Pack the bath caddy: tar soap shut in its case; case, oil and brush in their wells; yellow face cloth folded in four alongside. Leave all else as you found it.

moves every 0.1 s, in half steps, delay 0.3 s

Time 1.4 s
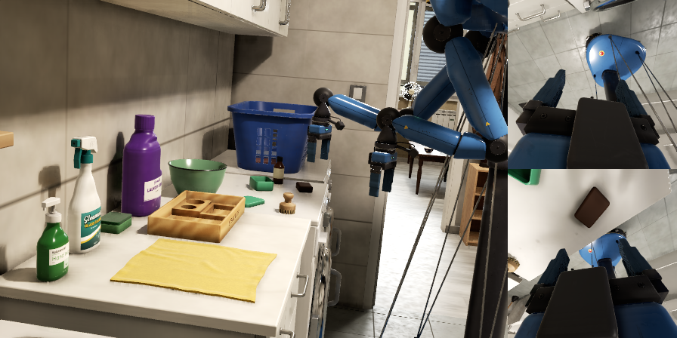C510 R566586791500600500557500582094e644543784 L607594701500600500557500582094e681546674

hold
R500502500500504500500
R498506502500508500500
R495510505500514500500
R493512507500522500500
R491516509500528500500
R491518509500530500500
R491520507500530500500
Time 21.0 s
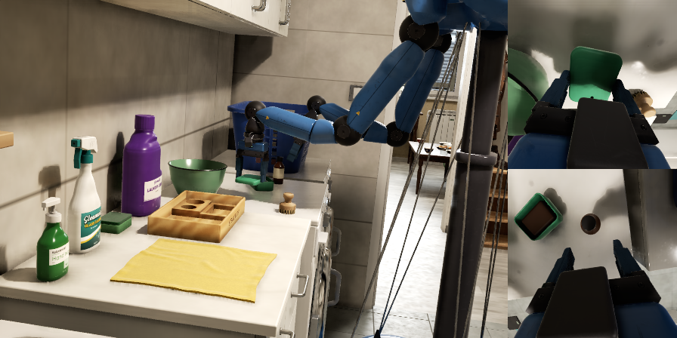C510 R544592822467594508523500597073e639557800 L505600746500600500593501462079e578547714

R465542510500500502496
R467542509502500502497
R473532506
R482522503
R492510501
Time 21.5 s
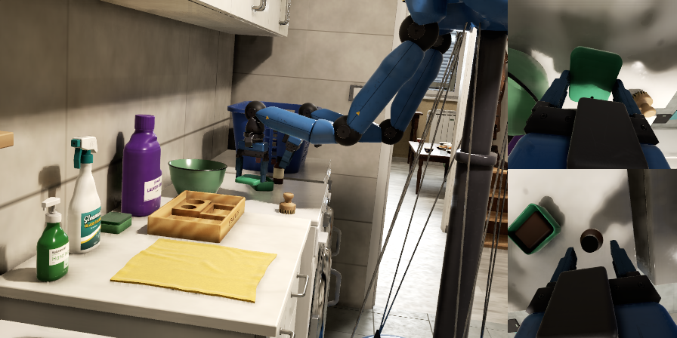C510 R536601824466594508523500597063e633555801 L505600746500600500593501462079e578547714

R498502500
hold
hold
R502500500500500500495
hold
hold
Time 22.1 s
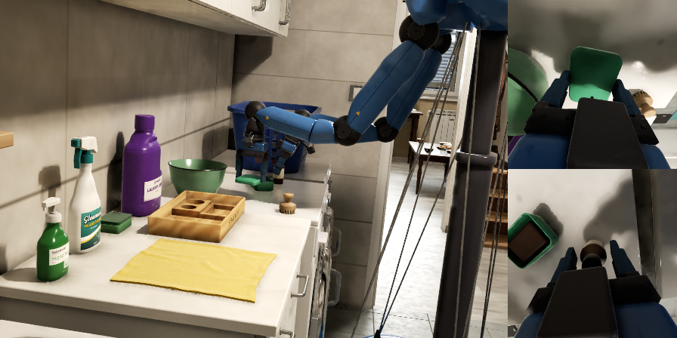C510 R531606825466594508523500597062e629553802 L505600746500600500593501462079e578547714

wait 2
R500500500500500500495
hold
R500498500500500500495
hold
R500500500500500500495
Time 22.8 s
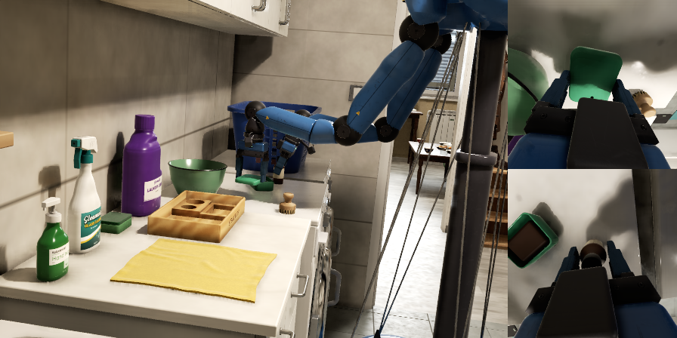C510 R531607825466594508523500597052e629553802 L505600746500600500593501462079e578547714

hold
R500500500500500500495
hold
hold
hold
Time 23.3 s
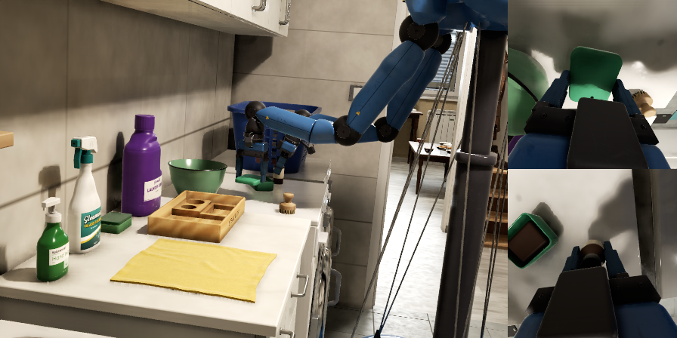C510 R531607825466594508523499597042e629553802 L505600746500600500593501462079e578547714

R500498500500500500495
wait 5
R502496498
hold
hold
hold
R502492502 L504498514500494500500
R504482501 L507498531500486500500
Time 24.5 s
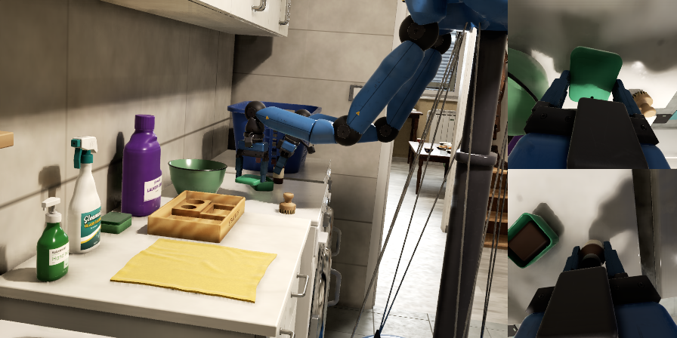C510 R531606825466594508523500597041e629553802 L505600746500600500593501462079e578547714

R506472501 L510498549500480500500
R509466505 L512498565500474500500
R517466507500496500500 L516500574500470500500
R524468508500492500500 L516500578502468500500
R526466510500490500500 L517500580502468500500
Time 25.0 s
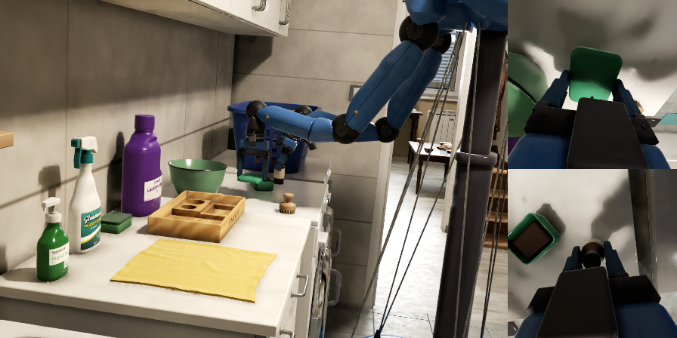C510 R532602825466594508523499597042e629553802 L506600754500600500596500474079e577546716

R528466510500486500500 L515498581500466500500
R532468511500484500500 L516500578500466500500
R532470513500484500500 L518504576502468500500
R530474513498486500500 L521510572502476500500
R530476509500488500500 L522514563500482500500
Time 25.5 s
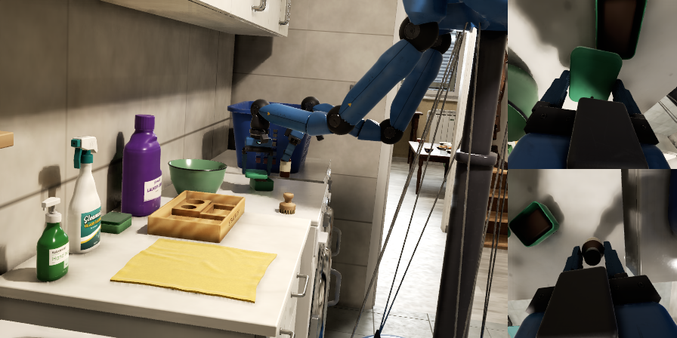C510 R539593828465594505513500599041e633555803 L510600777500600500600500506079e574541728

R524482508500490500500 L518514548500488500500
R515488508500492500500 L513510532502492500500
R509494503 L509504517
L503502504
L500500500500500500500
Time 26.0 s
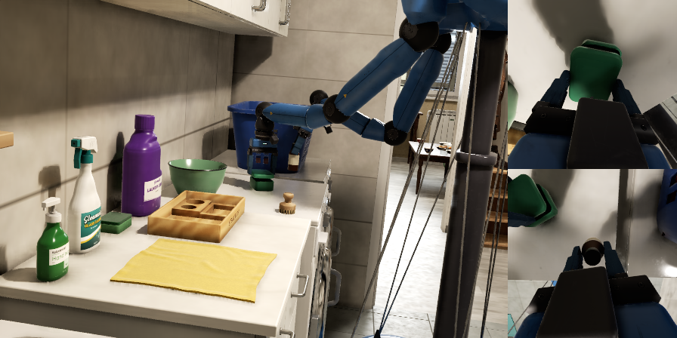C510 R547587831465594500501500600041e638556803 L515603794500600500597500524079e572533739

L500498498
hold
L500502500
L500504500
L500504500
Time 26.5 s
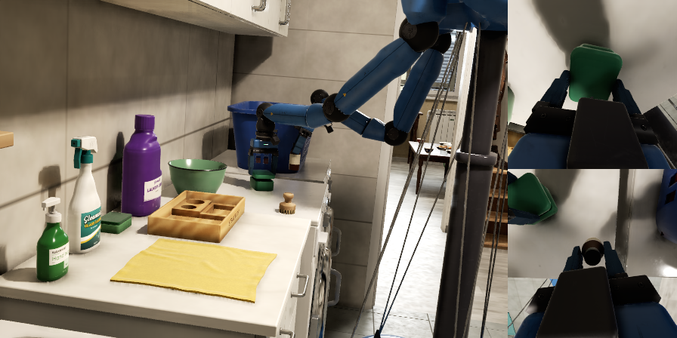C510 R547586831465594500500500600041e638556804 L515604795500600500597500526079e572532740

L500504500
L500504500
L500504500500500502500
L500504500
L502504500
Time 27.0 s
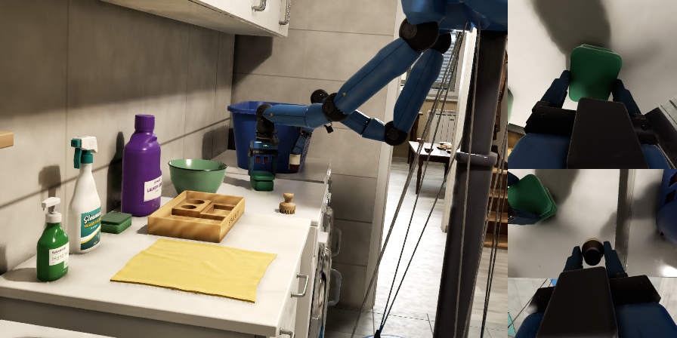C510 R547586831465594500500500600041e638556804 L515605795500600500597500526079e572531741

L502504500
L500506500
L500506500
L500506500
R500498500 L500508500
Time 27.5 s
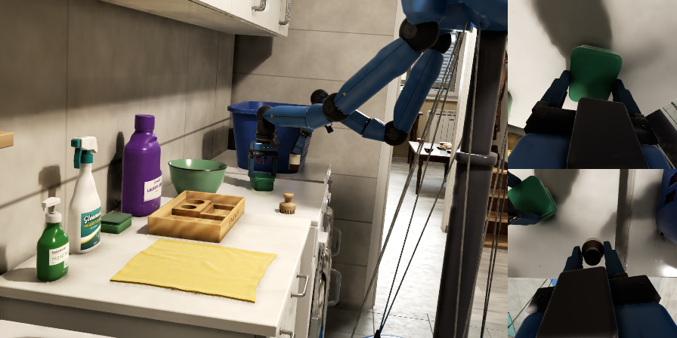C510 R547586831465594500500500600041e638556804 L515607795500600500597500526079e572532741

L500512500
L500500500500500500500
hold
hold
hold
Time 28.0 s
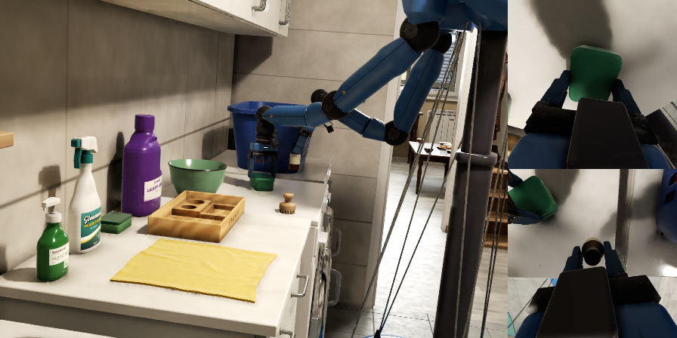C510 R548586831465594500500500600041e638556804 L515607795501600500597499525079e571530741

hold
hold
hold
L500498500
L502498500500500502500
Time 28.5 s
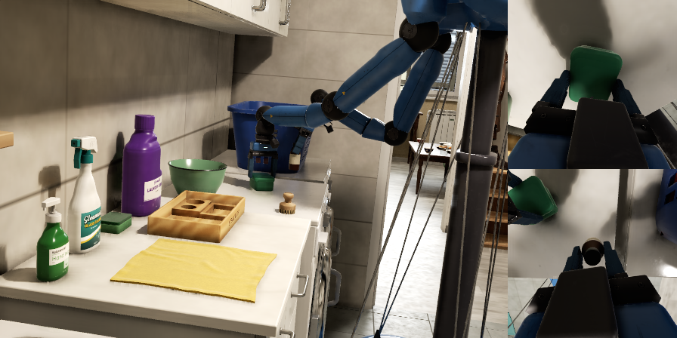C510 R547586831465594500500500600041e638556804 L515607795500600500597500526079e571530741

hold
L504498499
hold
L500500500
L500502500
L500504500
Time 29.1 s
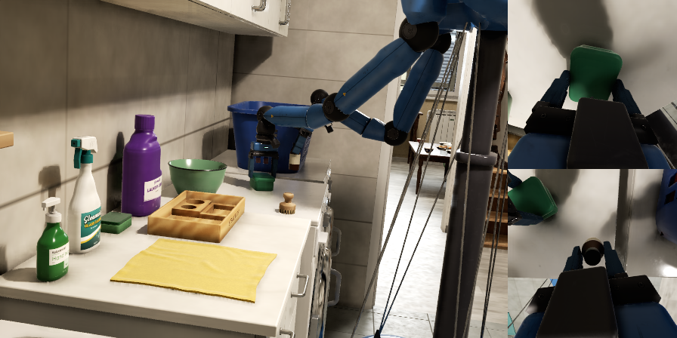C510 R547586831465594500500500600041e638556804 L516607795499600500597500526079e572532741

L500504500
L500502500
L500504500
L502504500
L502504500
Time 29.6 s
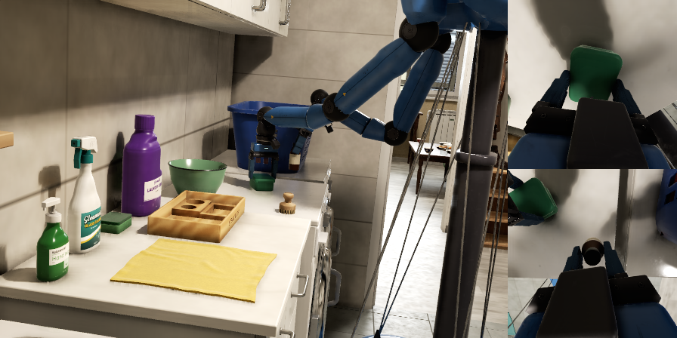C510 R547586831465594500500500600041e638556804 L516608795499600500597500526079e572531741

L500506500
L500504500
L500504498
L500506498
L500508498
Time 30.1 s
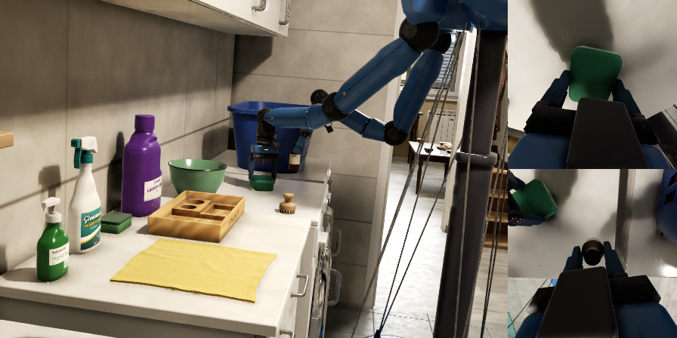C510 R547586831465594500500500600041e638556804 L516609795499600500597500526079e572531741

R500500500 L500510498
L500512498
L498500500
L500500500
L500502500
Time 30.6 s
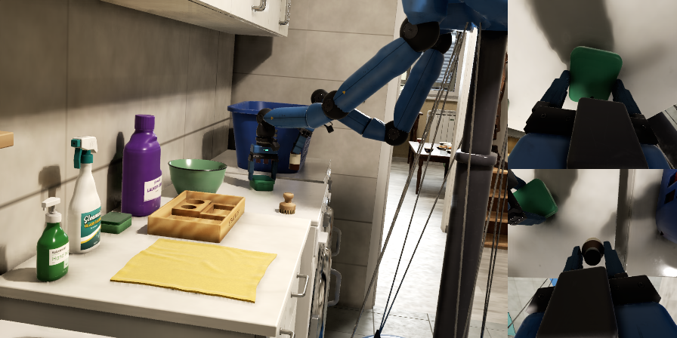C510 R548586831465594500500500600041e638556804 L516609795500600500597500526079e571530742

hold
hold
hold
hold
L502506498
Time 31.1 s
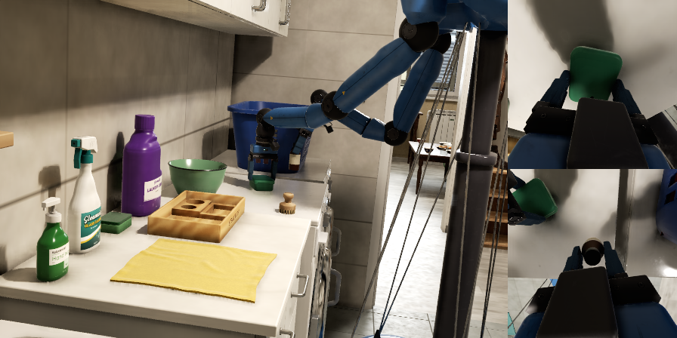C510 R547586831465594500500500600041e638556804 L515609795500600500597500526079e571530742

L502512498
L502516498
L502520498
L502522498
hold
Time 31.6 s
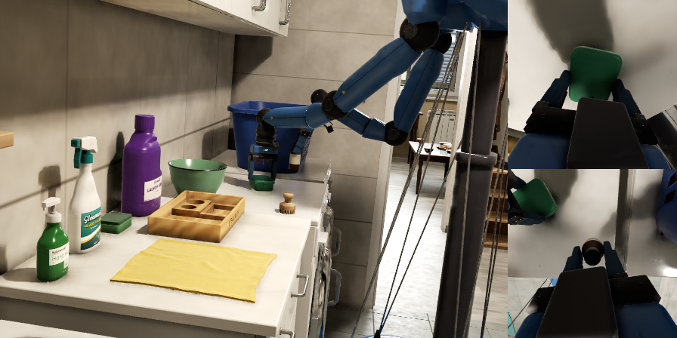C510 R548586831465594500500500600041e638556804 L516609795499600500597500526079e571530742

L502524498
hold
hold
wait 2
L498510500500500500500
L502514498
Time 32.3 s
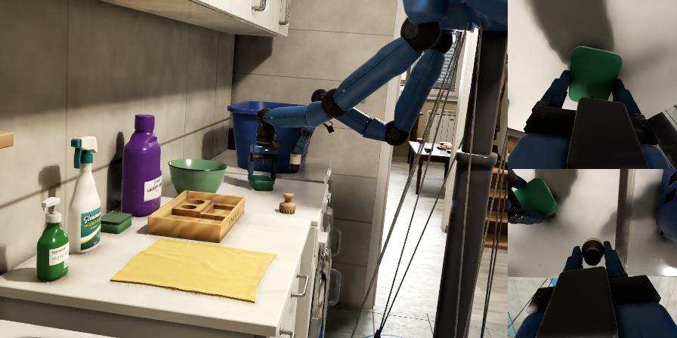C510 R548586831465594500500500600041e638556804 L516609795500600500597500526079e570528743

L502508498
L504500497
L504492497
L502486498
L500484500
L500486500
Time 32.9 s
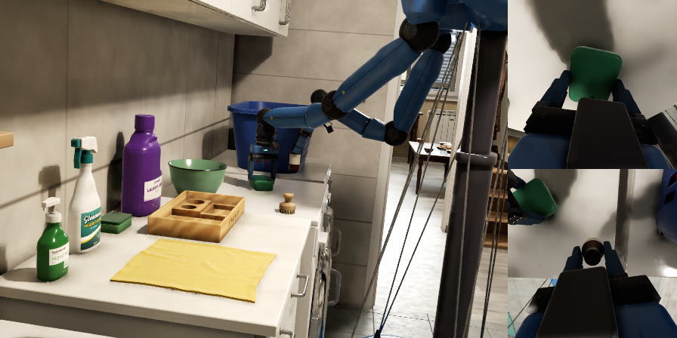C510 R548586832465594500500500600041e638556804 L516609796500600500597500525079e571530742

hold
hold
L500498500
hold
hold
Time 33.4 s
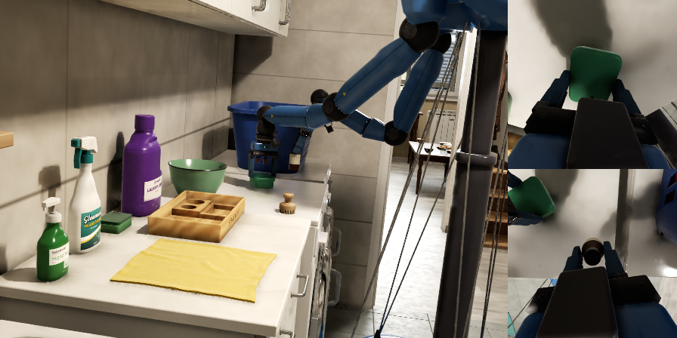C510 R548586831465594500500500600041e638556804 L516606795500600500597500525079e572531741

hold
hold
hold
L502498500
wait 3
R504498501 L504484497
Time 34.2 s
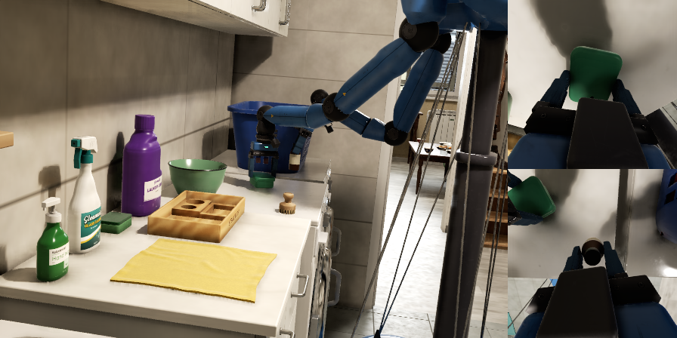C510 R547586832465594500500500600041e638556804 L516606795500600500597500526079e572531741

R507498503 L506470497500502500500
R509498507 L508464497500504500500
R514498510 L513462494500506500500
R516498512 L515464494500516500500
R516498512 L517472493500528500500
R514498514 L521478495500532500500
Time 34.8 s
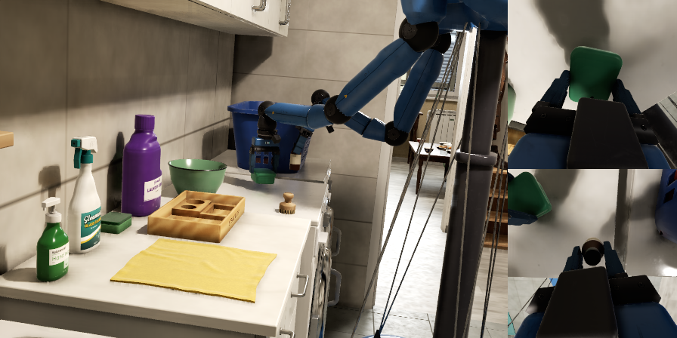C510 R548586832465594500500500600041e639556804 L517601795500600500597500524079e574534739

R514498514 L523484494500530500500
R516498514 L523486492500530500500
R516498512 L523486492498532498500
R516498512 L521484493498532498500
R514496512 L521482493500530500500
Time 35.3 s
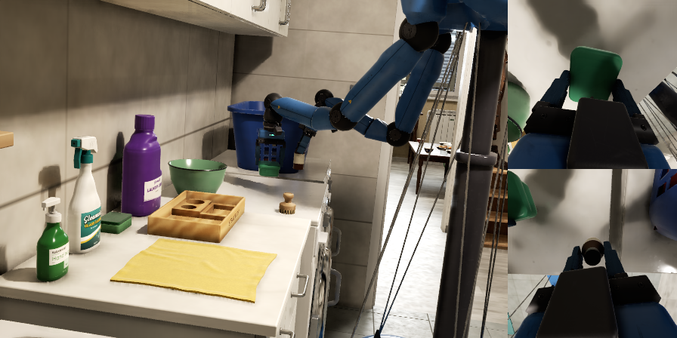C510 R553586836465594500500500600041e641557804 L522594793499600501600501500079e579539736

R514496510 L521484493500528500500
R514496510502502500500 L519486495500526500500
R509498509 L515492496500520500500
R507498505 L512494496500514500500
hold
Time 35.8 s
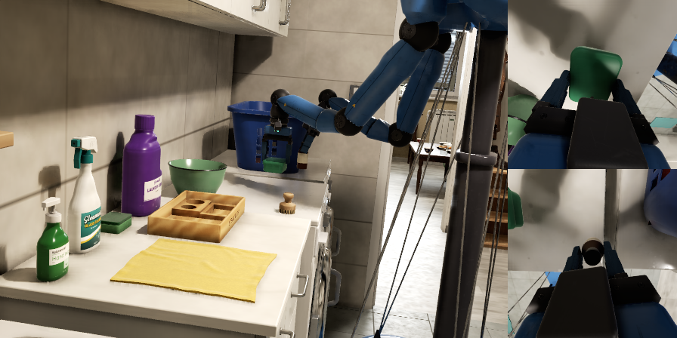C510 R556586840465594500500500600041e643557804 L528590791500600500596500471079e583542734

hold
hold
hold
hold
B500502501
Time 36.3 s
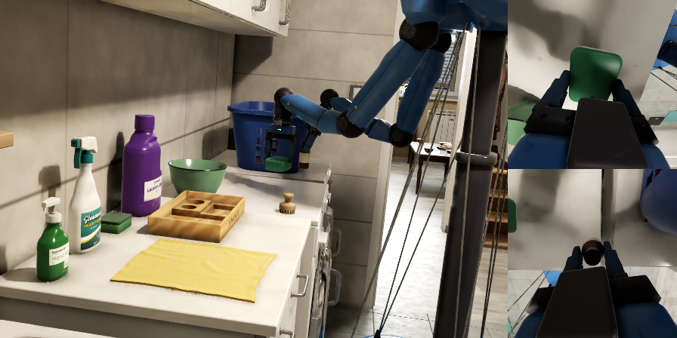C510 R558586841465594501501499600041e644558804 L530589791500600500592500460079e584543733

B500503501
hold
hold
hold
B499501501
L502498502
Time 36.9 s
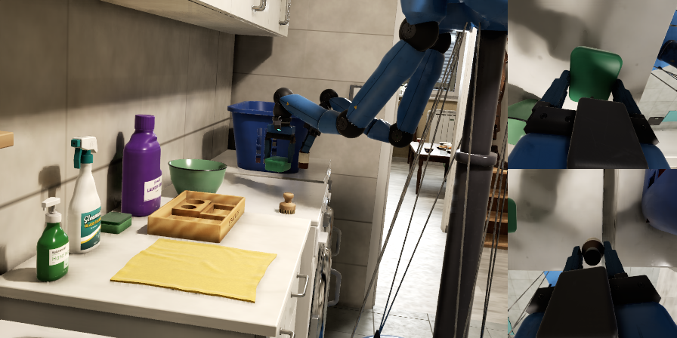C510 R557586840465594501501499600041e644558804 L530589790500600500592500461079e584543732

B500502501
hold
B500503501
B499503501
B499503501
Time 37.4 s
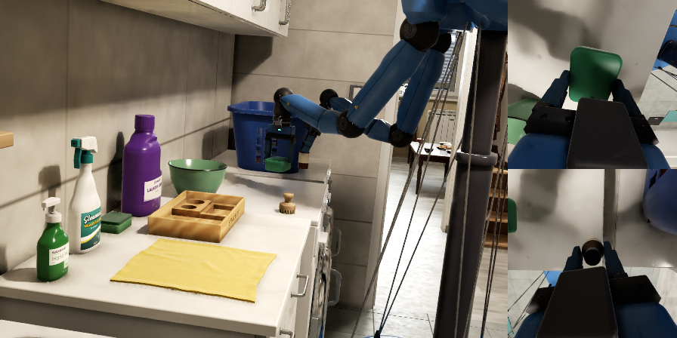C510 R557586839465594501501499600041e643558803 L530589789500600500592500461079e584543732

B500503502
B500503502
B499504502
B499504502
B500504502
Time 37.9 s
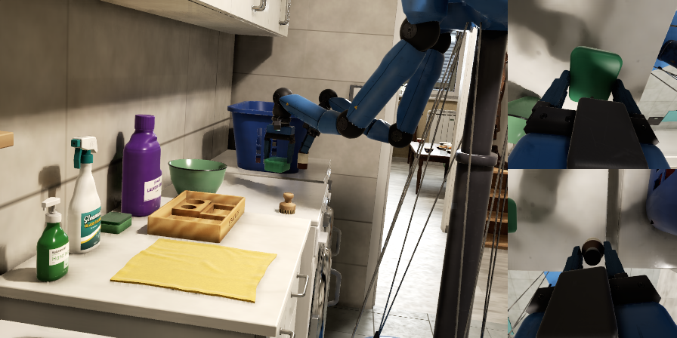C510 R556586837465594501500499600041e643558801 L529589787500600500592500461079e583543730

B500504502
B499505502
B499505502
B500505502
B500505502
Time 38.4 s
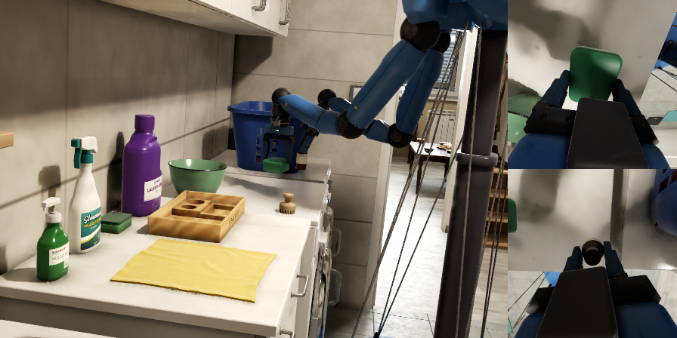C510 R555586834465594500499499600041e641558799 L528589783500600500593500462079e583543727

B499505502
B499505502
B500505503
B500505503
B499505502
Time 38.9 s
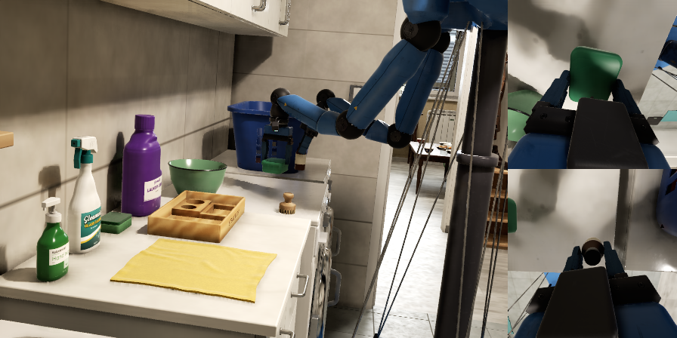C510 R553586830465594500498499600041e640558796 L527589780500600500593500463079e582543724

B499506502
B499506503
B499505503
B499505502
B500505502
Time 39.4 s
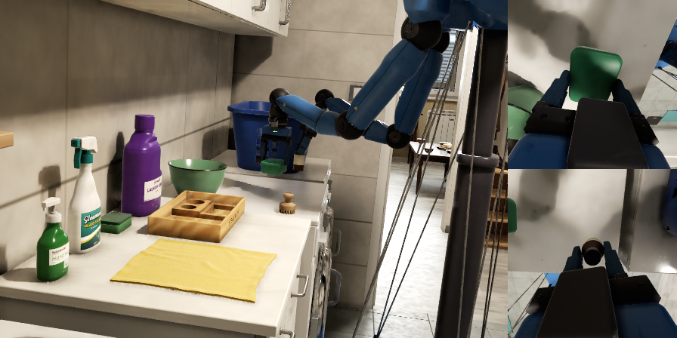C510 R551586827465594500497499600041e639558793 L525589775500600500593500464079e581543720

B500505502
B500504502
B499504502
B499504502
B499504502
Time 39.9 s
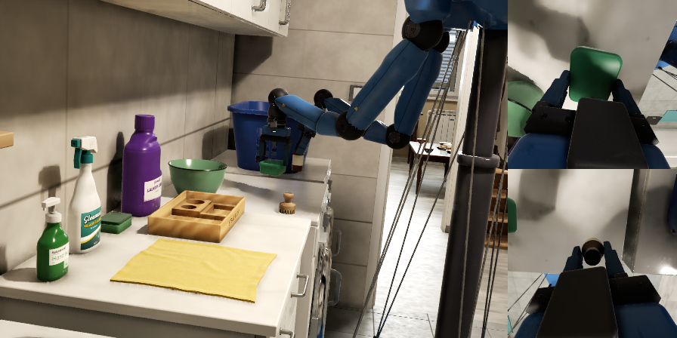C510 R550586823465594499497499600041e637558790 L524589772500600500594500465079e581543717

B500504502
B500504501
B500503501
B499503502
hold
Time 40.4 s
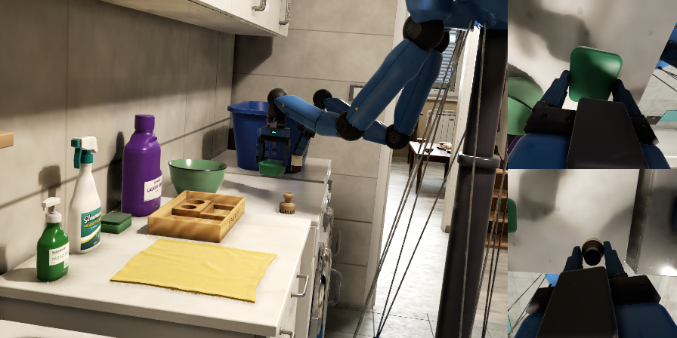C510 R549585820465594499496499600041e636558788 L524589768500600500594500465079e580543714

B500502501
B500502501
hold
B500501500
hold
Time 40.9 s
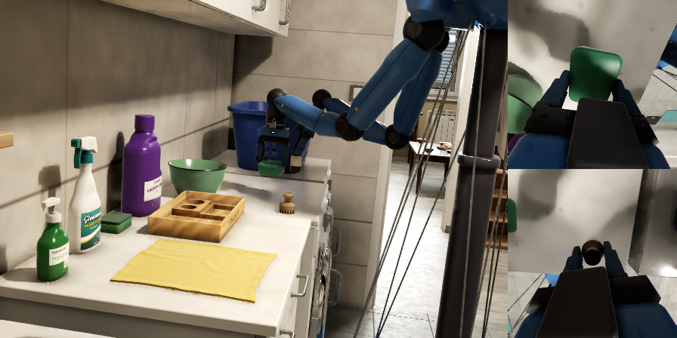C510 R548586818465594499495499600041e636558786 L523589766500600500594500466079e580543712

hold
B500501501
hold
B500502501
B499503501
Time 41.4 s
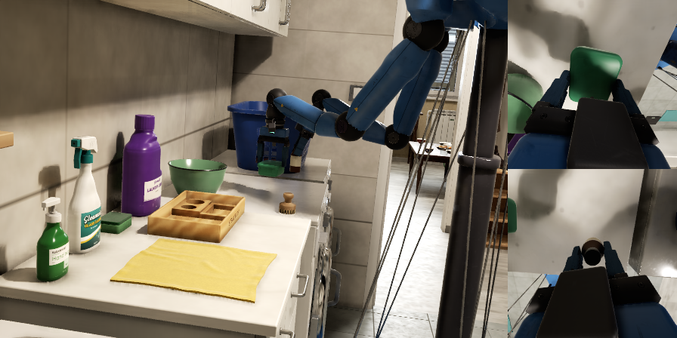C510 R547586817465594499495499600041e636558786 L523589766500600500594500466079e580543712

B499505502
B499506503
B499507503
B499507503
B499508504
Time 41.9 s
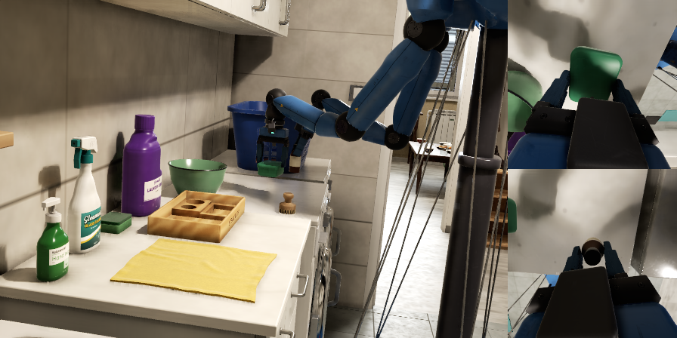C510 R547586815465594499495499600041e635558784 L522589763500600500594500466079e580543710

B499509504
B499510504
B499510505
B499510505
B499510504
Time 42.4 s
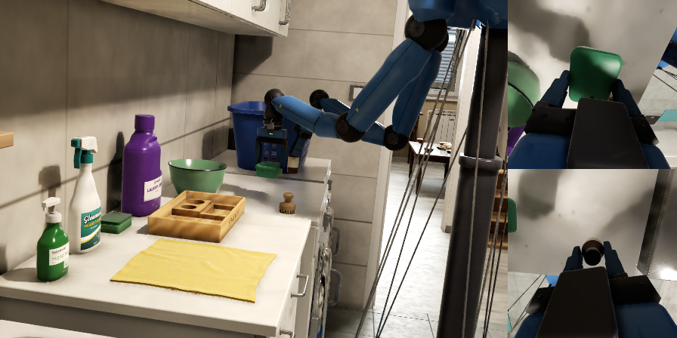C510 R544586809465594498493499600041e633558779 L521589757500600500595500468079e579543704

B499510504
B499509505
B499509505
B499508504
B499508503
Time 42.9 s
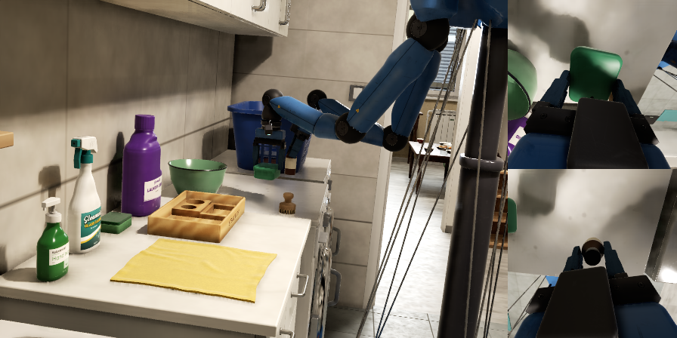C510 R541586801465594498491499600041e631558774 L519589749500600500595500469079e578543697

B499507503
B499506503
B499504502
B500503501
B500502501
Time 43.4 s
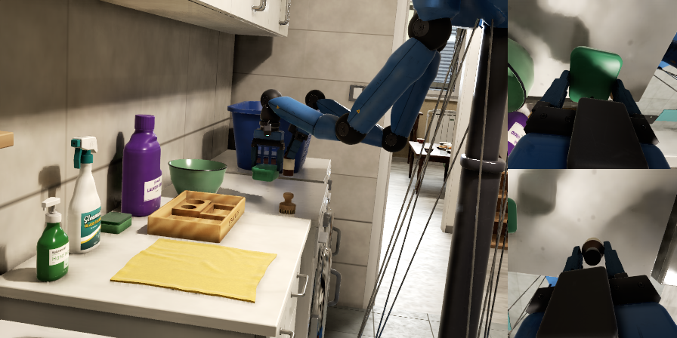C510 R539586795465594497490499599041e629558769 L517589743500600500596500471079e577543692

hold
B500501501
B500502501
hold
hold
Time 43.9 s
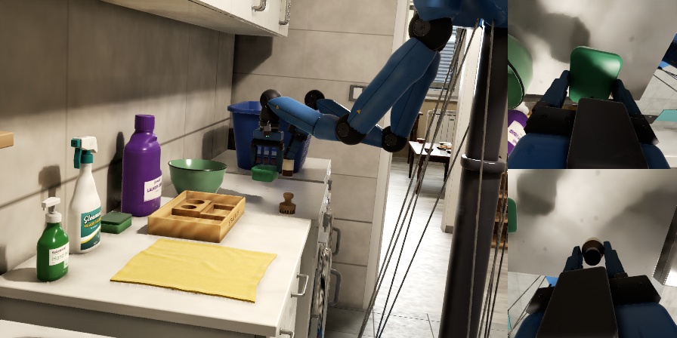C510 R539586794465594497490499599041e628558767 L517589741500600500596500471079e577543690

hold
B500501500
B500502500
B499502501
B499502501
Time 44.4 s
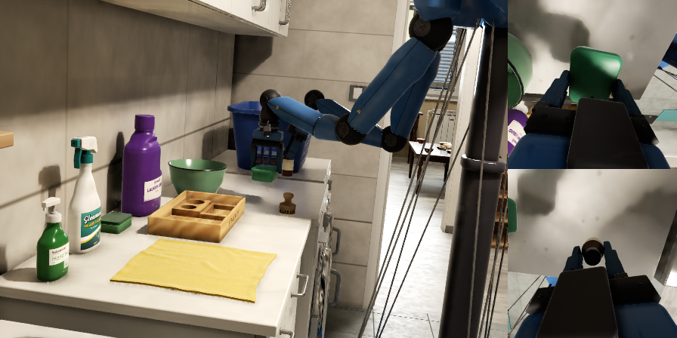C510 R538586793465594497489499599041e628558767 L517589740500600500596500471079e577543689

B500502501
B500503501
B500503502
B500503502
B499503502
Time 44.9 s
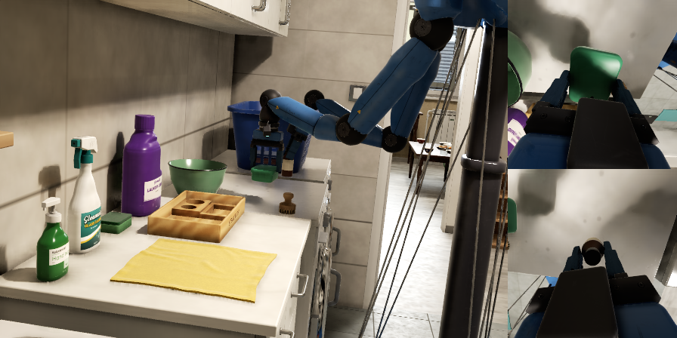C510 R538585791465594497489499599041e628558765 L516589738500600500596500472079e577543688

B499504501
B500504502
B500505502
B499505502
B499505502
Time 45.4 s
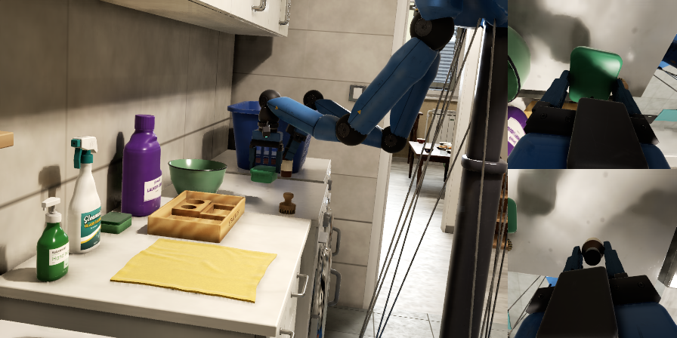C510 R537586789465594497488499599041e627558763 L516589736500600500596500472079e577543686

B499504502
B500505502
B500505502
B499505502
B499505503
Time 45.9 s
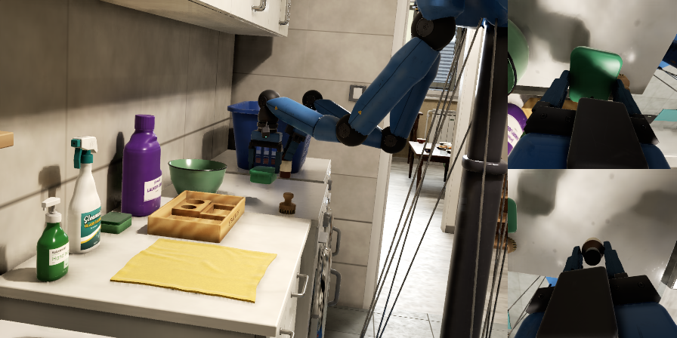C510 R536586786465594496488499599041e626558761 L515589732500600500596500473079e576543682

B499505503
B499505502
B500506502
B500506503
B499505503
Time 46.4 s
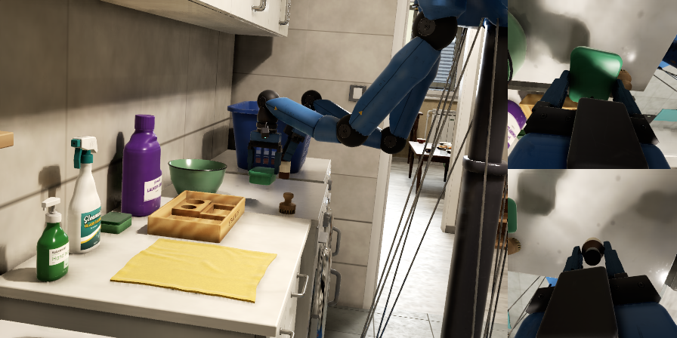C510 R535586781465594496487499599041e625558758 L514589728500600500597500474079e576543679

B499505502
B500505502
B500505502
B499504502
B499504502
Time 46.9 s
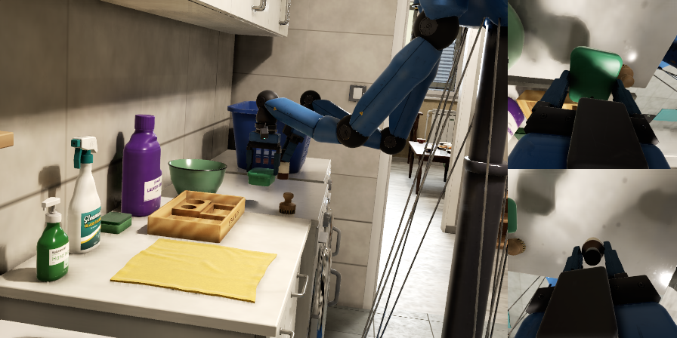C510 R533586777465594496486499599041e624558754 L514589723500600500597500475079e576543675

B499504502
B500505502
B500504502
B500504502
B499503502
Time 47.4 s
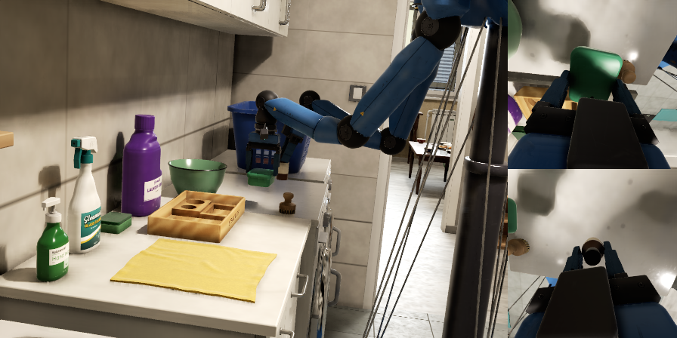C510 R532586774465594495485499599041e623558752 L513589720500600500597500476079e576543672

B499503501
B500503501
hold
B500502501
hold
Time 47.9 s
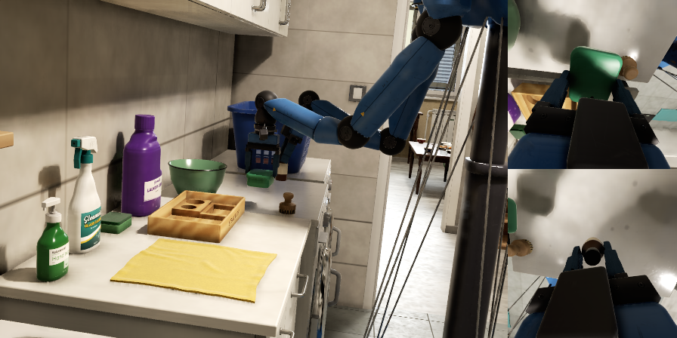C510 R532586771466594495484499599041e623558749 L513589717500600500597500476079e575543670

B499502501
hold
hold
hold
B500501501
